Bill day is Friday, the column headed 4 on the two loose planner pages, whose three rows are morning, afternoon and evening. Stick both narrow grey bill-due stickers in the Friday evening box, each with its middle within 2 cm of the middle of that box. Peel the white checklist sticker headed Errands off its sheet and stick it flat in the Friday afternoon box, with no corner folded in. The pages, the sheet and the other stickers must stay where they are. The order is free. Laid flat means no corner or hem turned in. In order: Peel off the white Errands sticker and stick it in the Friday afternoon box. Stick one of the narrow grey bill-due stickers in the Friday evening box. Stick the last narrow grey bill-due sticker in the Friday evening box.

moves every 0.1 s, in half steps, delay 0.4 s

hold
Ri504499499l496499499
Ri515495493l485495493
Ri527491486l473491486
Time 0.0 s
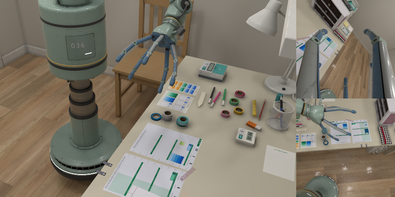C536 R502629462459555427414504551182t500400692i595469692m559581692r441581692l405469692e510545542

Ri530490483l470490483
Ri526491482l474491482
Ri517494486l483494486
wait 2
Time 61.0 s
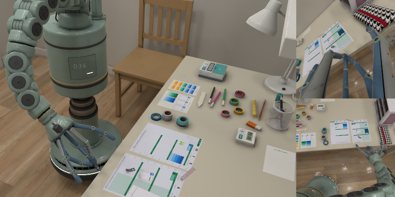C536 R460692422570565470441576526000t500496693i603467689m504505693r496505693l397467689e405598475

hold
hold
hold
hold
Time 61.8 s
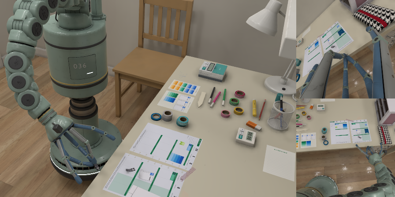C536 R460692422570565470441576526000t500496693i603467689m504505693r496505693l397467689e405598475

hold
hold
hold
hold
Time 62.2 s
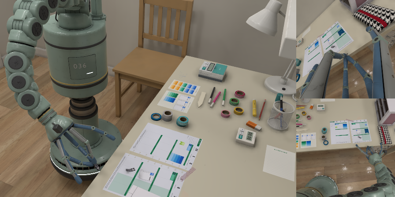C536 R460692422570565470441576526000t500496693i603467689m504505693r496505693l397467689e405598475

hold
hold
hold
hold
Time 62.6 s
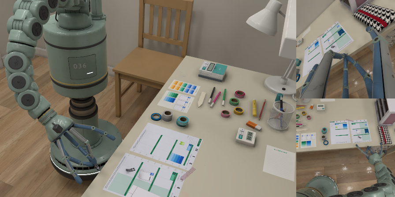C536 R460692422570565470441576526000t500496693i603467689m504505693r496505693l397467689e405598475

hold
hold
hold
hold
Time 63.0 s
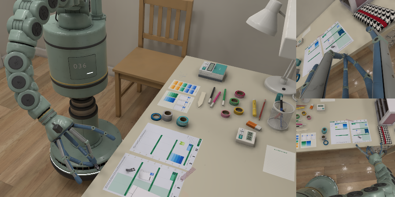C536 R460692422570565470441576526000t500496693i603467689m504505693r496505693l397467689e405598475

hold
hold
hold
hold
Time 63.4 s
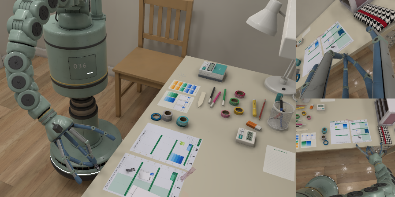C536 R460692422570565470441576526000t500496693i603467689m504505693r496505693l397467689e405598475

hold
hold
hold
hold
hold
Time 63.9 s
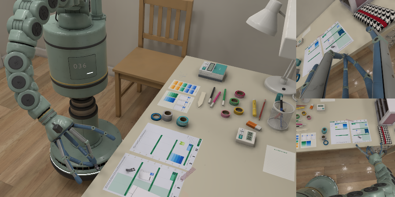C536 R460692422570565470441576526000t500496693i603467689m504505693r496505693l397467689e405598475

hold
hold
hold
hold
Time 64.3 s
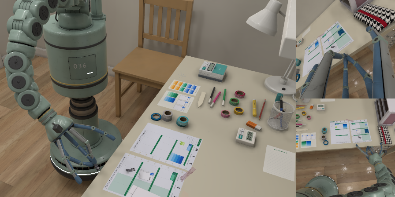C536 R460692422570565470441576526000t500496693i603467689m504505693r496505693l397467689e405598475

hold
hold
hold
hold
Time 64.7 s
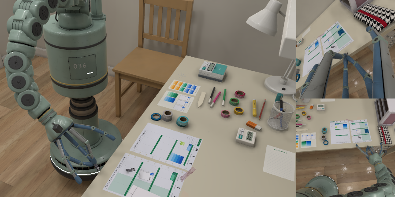C536 R460692422570565470441576526000t500496692i603467689m504505692r496505693l397467689e405598475

hold
hold
hold
hold
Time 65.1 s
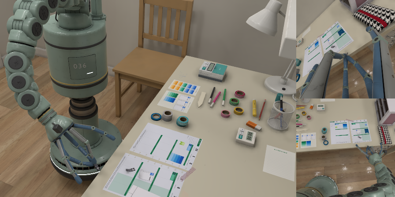C536 R460692422570565470441576526000t500496692i603467689m504505692r496505693l397467689e405598475

hold
hold
hold
hold
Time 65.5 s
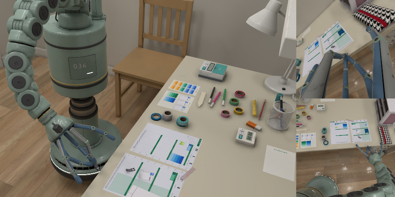C536 R460692422570565470441576526000t500496692i603467689m504505692r496505693l397467689e405598475

hold
hold
hold
hold
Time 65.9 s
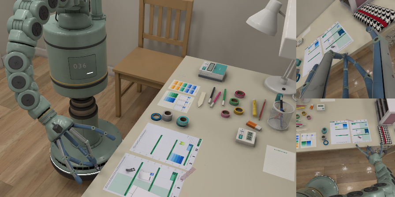C536 R460692422570565470441576526000t500496692i603467689m504505692r496505693l397467689e405598475

hold
hold
hold
hold
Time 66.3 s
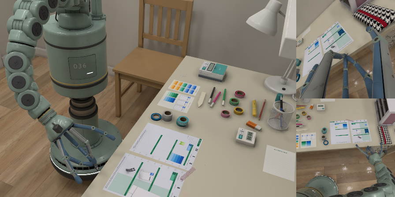C536 R460692422570565470441576526000t500496692i603467689m504505692r496505693l397467689e405598475

hold
hold
hold
hold
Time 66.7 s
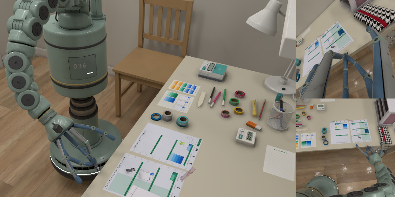C536 R460692422570565470441576526000t500496692i603467689m504505692r496505693l397467689e405598475

hold
hold
hold
hold
hold
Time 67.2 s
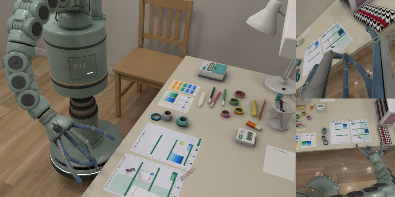C536 R460692422570565470441576526000t500496692i603467689m504505692r496505693l397467689e405598475

hold
hold
hold
hold
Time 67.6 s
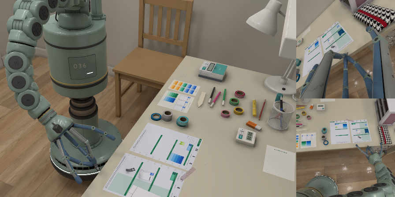C536 R460692422570565470441576526000t500496692i603467689m504505692r496505693l397467689e405598475

hold
hold
hold
hold
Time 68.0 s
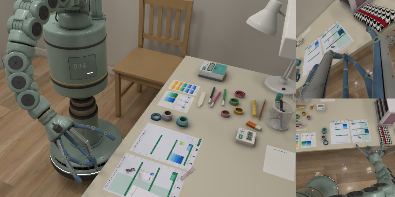C536 R460692422570565470441576526000t500496693i603467689m504505692r496505693l397467689e405598475

hold
hold
hold
hold
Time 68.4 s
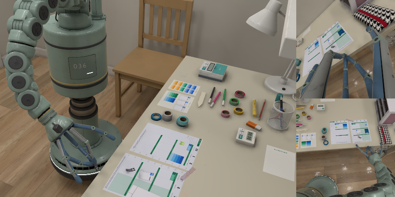C536 R460692422570565470441576526000t500496693i603467689m504505692r496505693l397467689e405598475

hold
R523500498501498503500
R545498496499496504500
R571498494498494506500
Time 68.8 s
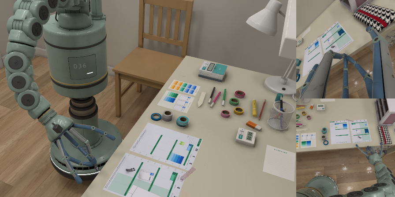C536 R460692422570565470441576526000t500496693i603467689m504505692r496505693l397467689e405598475

R584502493499492509500
R585506494499494509500
R575510494499494509500
R547518497500496507500
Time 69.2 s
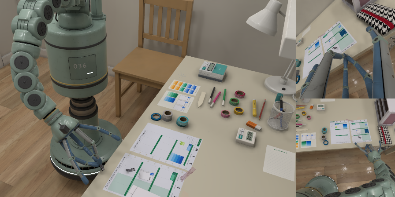C536 R467691421569566471439575525000t500496693i603467689m504505692r496505693l397467689e408597474

R523526498502498508500
R504520501505502515500
R500510500506502523500
R498502499506502523500
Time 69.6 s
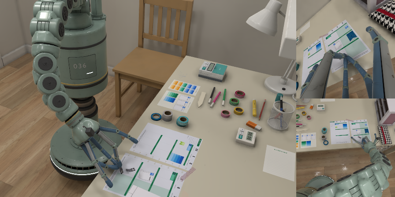C536 R483693420567570475433571521000t500496693i603467689m504505692r496505693l397467689e423597472

R500500500507502522500t500515493
R506498499505508522500t500510495i509497496m494492496r506491495l491497496
R508498498503512521500t500501497i524492486m499498498r502498497l480494489
R507498500502508516500t500495499i528491483m502502499r499502498l473491484
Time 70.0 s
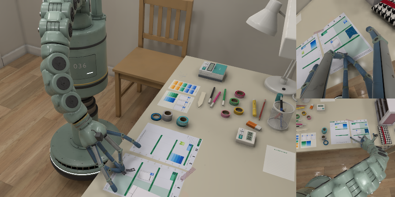C536 R484698420557579478425561524000t500496693i603467689m504505692r496505693l397467689e430597471

Rt500494499i523493484m502503499r498502498l481494487
Ri514495488l484495487
Rt500498500l495498495
Rl494498495
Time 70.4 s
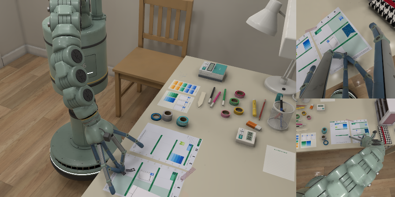C536 R484698420544587478419549531000t500495691i619461681m504506692r496506692l383462682e438592472

R502500501501504506500l495498495
R503500502505512515500t500501500
R507498500507518522500l495498495
R508498498509520527500
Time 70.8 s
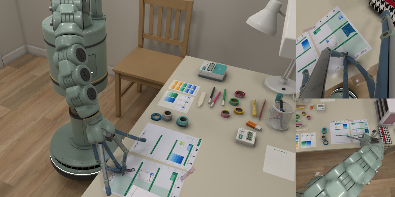C536 R484698420543588478418548531008t500490691i638455666m506508691r494508691l368457672e440591472

R508502498509522530500
R509502497511524531500l495498495
R507504497512524529500
R506502494510522525500l495498495
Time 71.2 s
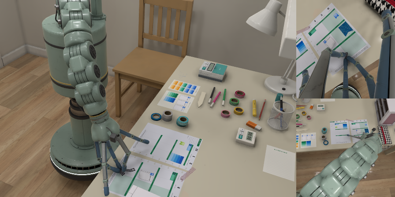C536 R484698420531593478416537540007t500491691i638455665m506508691r494508691l367457671e446589473

R505504496509518520500
R503502495506514516500l495498495
R500504500505510510500e529554507
R502504504503504507500
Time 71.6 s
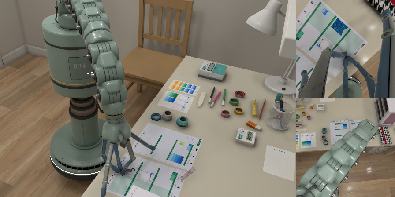C536 R484699420507598484418515556007t500491691i638455665m506508691r494508691l365456669e460593474

R502500504r500500501l498499498
R504504505501500503500
R509500508
R508502510502500501500l500500499
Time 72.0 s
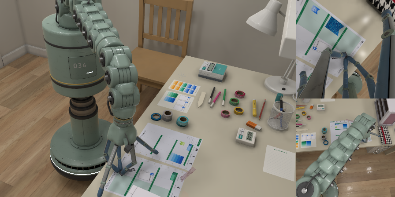C536 R484699420496599488423505564007t500491691i638455665m506508691r494508691l363455667e467605475

R506500509502500501500
Rl499500499
Rl497499497
Rl497499497
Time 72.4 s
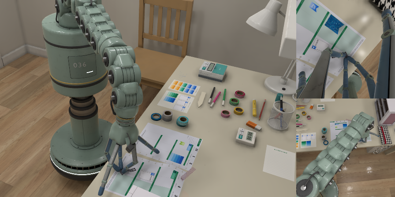C536 R485699421494599489423503564007t500491691i638455665m506508691r495507691l361455665e469607476

Rl495498495
Rt500498500m501501500r498503500l495498495
R499500502r497504500l495498495
R496500502500498500500t500497500l495498495
R495500504500496500500t500496500m502503500r496505501
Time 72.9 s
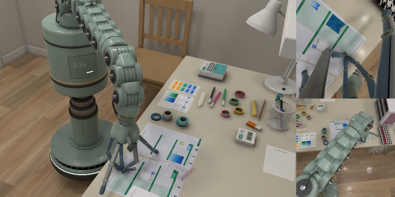C536 R485699422494599489423502564007t500491691i638455665m506508691r495507691l367457671e470607476

R495500504500494500500r499502500
R496494502500490500500l497499497
R496490499499484497500r499502501
R495488497499468497500
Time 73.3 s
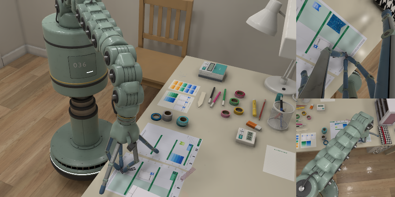C536 R485699422494599489423502563012t500488691i638455665m507509691r492511691l364456668e470605476

R493490496503454499500r500500501
R493494493503444502500r500499500
R495496492504438505500
R494498494503436509500
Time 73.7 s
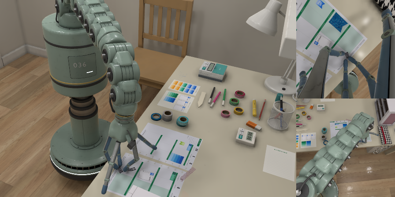C536 R484698422496599488417503555017t500485691i638455665m509512691r491512691l363455667e469600476

R497500493504438512500
R499500494501450513500
R501500496501462510500
R500500500500478507500
